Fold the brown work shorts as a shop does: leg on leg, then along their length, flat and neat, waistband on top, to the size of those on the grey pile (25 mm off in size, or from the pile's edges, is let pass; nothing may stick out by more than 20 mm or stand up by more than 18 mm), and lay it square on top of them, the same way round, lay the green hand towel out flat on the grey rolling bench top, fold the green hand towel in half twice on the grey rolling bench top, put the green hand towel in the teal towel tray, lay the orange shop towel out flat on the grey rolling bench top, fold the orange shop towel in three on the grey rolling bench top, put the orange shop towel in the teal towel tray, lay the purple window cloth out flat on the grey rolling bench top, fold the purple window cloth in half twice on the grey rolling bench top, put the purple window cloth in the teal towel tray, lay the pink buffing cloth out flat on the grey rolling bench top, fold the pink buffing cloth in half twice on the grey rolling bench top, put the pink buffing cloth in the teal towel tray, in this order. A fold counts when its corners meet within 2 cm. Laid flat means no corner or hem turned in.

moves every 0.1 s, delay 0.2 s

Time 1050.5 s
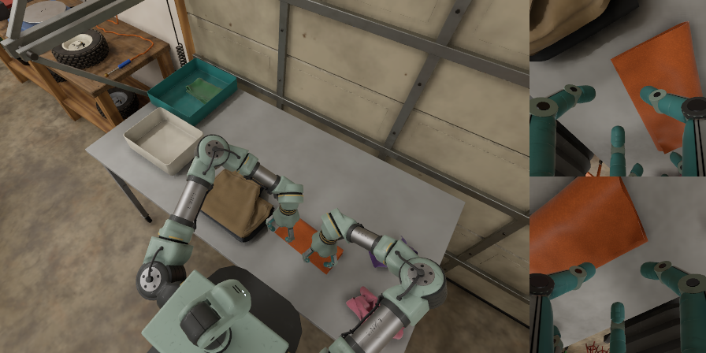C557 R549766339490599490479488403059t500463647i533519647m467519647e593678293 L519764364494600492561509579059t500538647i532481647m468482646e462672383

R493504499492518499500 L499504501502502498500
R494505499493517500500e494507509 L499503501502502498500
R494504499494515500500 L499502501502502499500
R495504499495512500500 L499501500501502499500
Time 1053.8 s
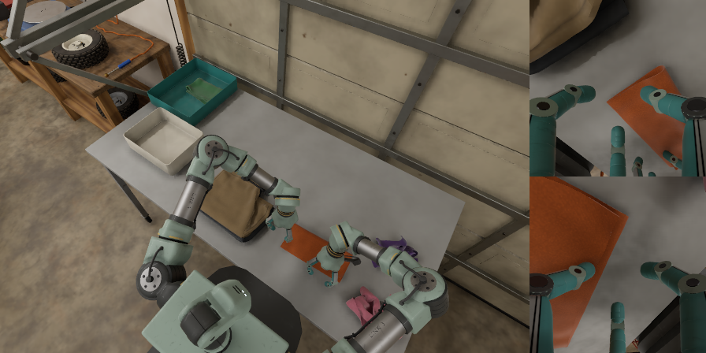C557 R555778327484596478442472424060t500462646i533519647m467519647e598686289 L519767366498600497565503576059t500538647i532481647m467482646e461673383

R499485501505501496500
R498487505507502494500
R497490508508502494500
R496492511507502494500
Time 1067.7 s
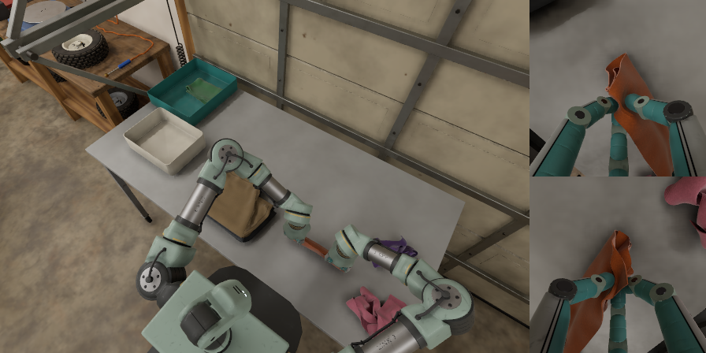C557 R567765334505600507445508417002t500487645i503504644m493505644e600673279 L531765358505600507555491583003t500518646i505499647m496500647e472670378

R499498500 L499498499
R499494500500500499500 L500493499
R499488501 L501485501
R500479504501501499500 L502476504501500499500
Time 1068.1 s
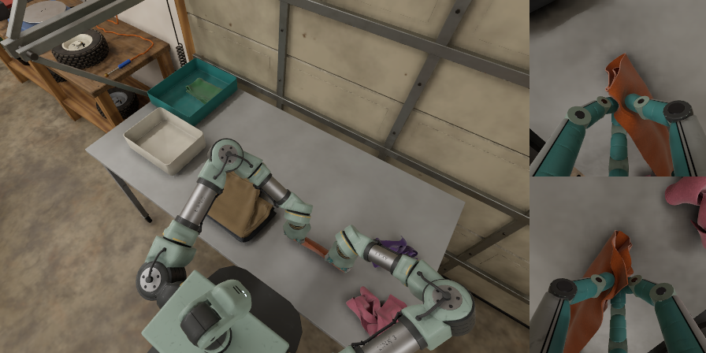C557 R568765334505600507445509417002t500487645i503504644m493505644e600673279 L531765358505600507555491583003t500518646i505499647m496500647e472670378

R502473507502501499500 L503470508502501499500
R504470513504502498500 L507468515504501498500
R504471518505502497500e492483503 L509469521504502497500
R505474524505503496500 L509474528505502497500
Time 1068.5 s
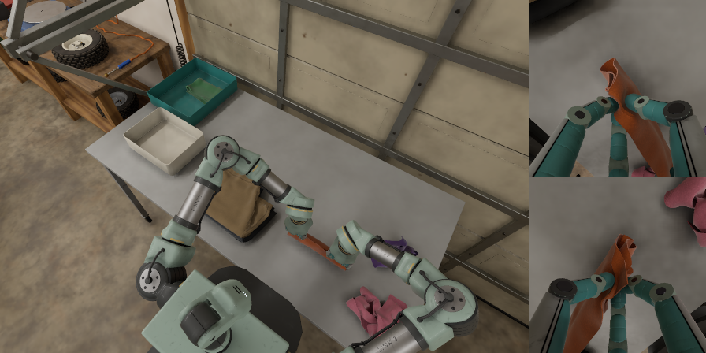C557 R569756337506599510444512418002t500487645i503504644m493505644e599668278 L533755361506599509556489582003t500518646i505499647m496500647e470664376

R505478528505503496500 L507478533505503496500
R506482531506503496500 L507482536506503496500
R507483533506503497500 L507483537506503496500
R508483534506502497500 L509484537506503496500
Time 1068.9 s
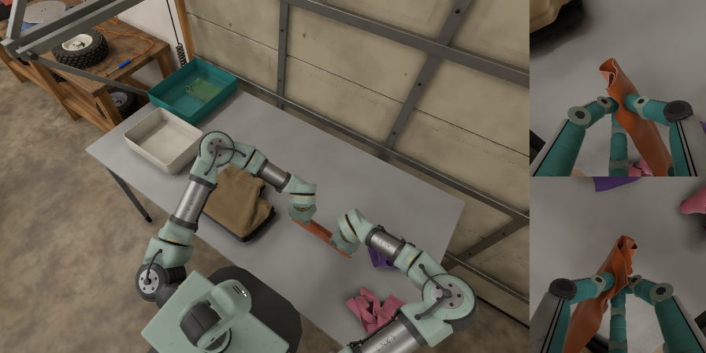C557 R571748347511598516442519421002t500487645i503504644m493505644e596663281 L536747373511598515557481580003t500518646i505499647m496500647e466660376

R508484534506502497500 L509484537506502495500
R508486534507502496500 L508486537506502495500
R507486535507502496500 L507487537506501495500
R507487535507501497500 L506488537505501496500e498504502
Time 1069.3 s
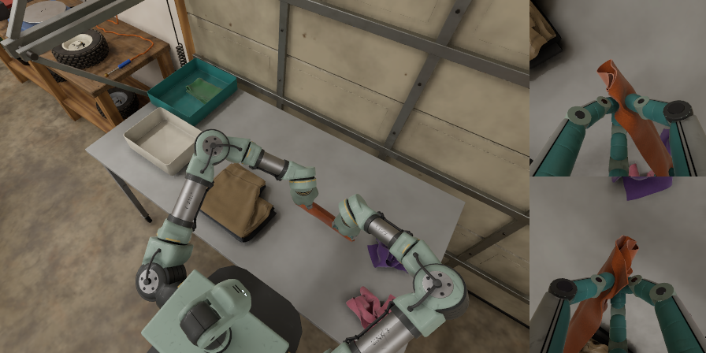C557 R574743360515596523441527424002t500487645i503504644m493504644e592662286 L540741387517596522559473576003t500518646i505499647m496500647e463660377

R506487536506501497500 L507488537505501496500
R507487536507501497500 L508488538506502495500
R507486536507502496500 L509488538506502495500
R507486535507501497500 L509490538506502495500
